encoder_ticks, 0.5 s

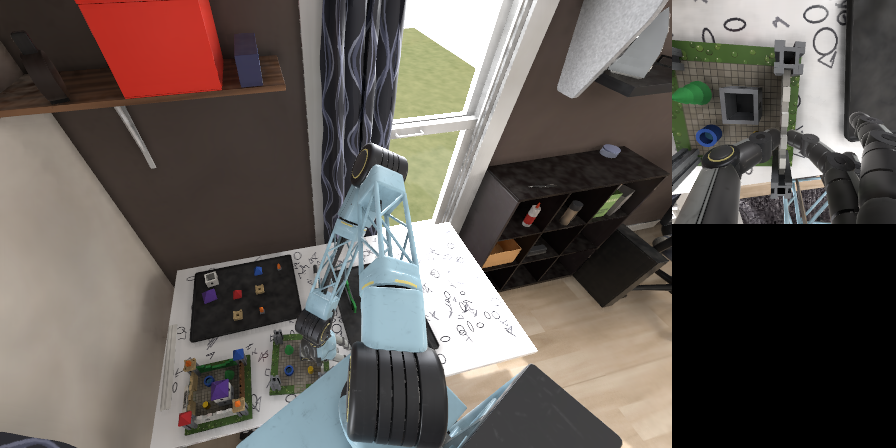R joints 43 80 26 138 40 -48 55, 354 -58 68, 0 -6 -100, -56 -83 5, 2, tips 0 -15 174, 30 94 176, 0 11 176, -30 96 176. Torso joints 724. Base. Camera 3 153 1166, 55 -43 -72, -62 -79 0
2536,2962,2346,3616,2508,1507,2670,2,0,-15,174,30,94,176,0,11,176,-30,96,176,724,0,0,2048

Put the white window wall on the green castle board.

2535,2971,2342,3609,2502,1506,2671,0,0,-1,168,30,94,176,0,-11,165,-30,95,176,724,0,0,2048
